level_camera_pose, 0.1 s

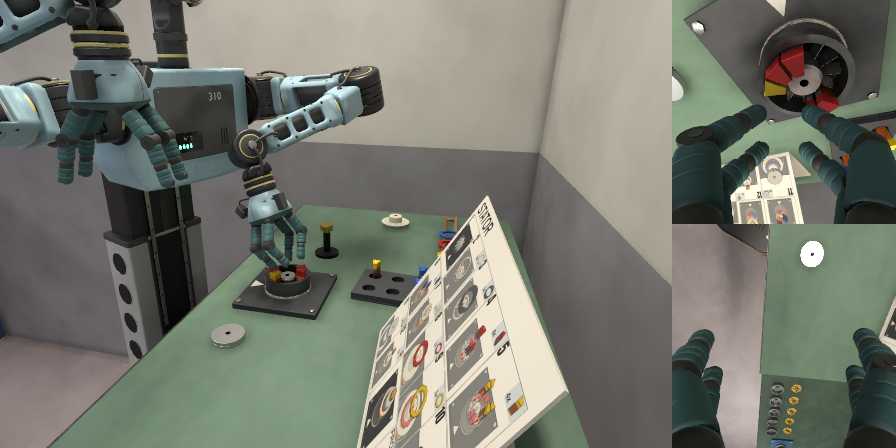R -269 131 537, 0 100 0, 99 0 -11, 112, tips 19 -66 131, 19 66 131, -19 66 131, -19 -66 131. L -97 358 769, 32 91 -24, 60 0 80, 28, tips 19 22 131, 19 -22 131, -19 -21 131, -19 22 131. Base. Camera 451, 0 35 94, 100 0 0
R433533384500600500599500489112t500500500i500500500m500500500r500500500 L476589442532591476560500580028t500500500i500500500m500500500r500500500 B500500500

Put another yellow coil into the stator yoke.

L483588446540591494516500599028
